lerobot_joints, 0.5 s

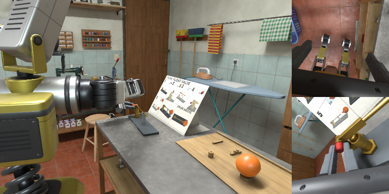R joints 81 34 -107 72 -157 97 156, 596 -409 89, 35 -88 -31, -80 -11 -60, 15. L joints 123 13 -87 79 120 -105 71, 404 15 348, 0 0 -100, 0 -100 0, 110. Torso joints 379. Base. Camera -603 -216 472, 94 -22 -26, -23 -97 1
{"right_j1.pos": 81.4, "right_j2.pos": 34.4, "right_j3.pos": -107.3, "right_j4.pos": 71.7, "right_j5.pos": -156.5, "right_j6.pos": 97.3, "right_j7.pos": 156.4, "right_grip.pos": 14, "left_j1.pos": 122.6, "left_j2.pos": 13.1, "left_j3.pos": -87.1, "left_j4.pos": 79.2, "left_j5.pos": 120.1, "left_j6.pos": -105.0, "left_j7.pos": 71.1, "left_grip.pos": 100, "t1.pos": 379.3, "forward.pos": 0.0, "left.pos": 0.0, "turn_left.pos": 0.0}

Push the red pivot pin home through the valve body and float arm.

{"right_j1.pos": 81.4, "right_j2.pos": 34.4, "right_j3.pos": -107.3, "right_j4.pos": 71.7, "right_j5.pos": -156.6, "right_j6.pos": 97.3, "right_j7.pos": 156.4, "right_grip.pos": 24, "left_j1.pos": 122.6, "left_j2.pos": 13.1, "left_j3.pos": -87.1, "left_j4.pos": 79.2, "left_j5.pos": 120.1, "left_j6.pos": -105.0, "left_j7.pos": 71.1, "left_grip.pos": 100, "t1.pos": 379.3, "forward.pos": 0.1, "left.pos": 0.0, "turn_left.pos": 0.0}
